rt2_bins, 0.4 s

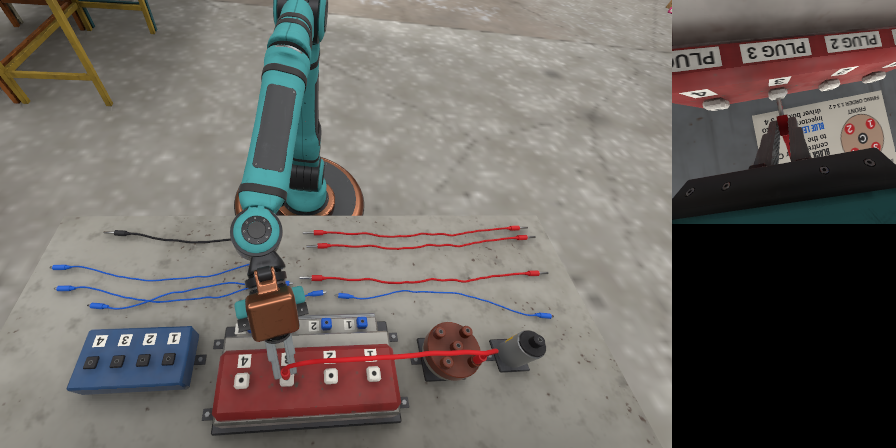R 773 -342 166, 90 -14 -40, 15 99 -1, 14. Base. Camera 892 -355 720, -50 32 -81, 44 89 8

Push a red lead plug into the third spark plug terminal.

0 128 128 120 128 128 128 254 128 128 128
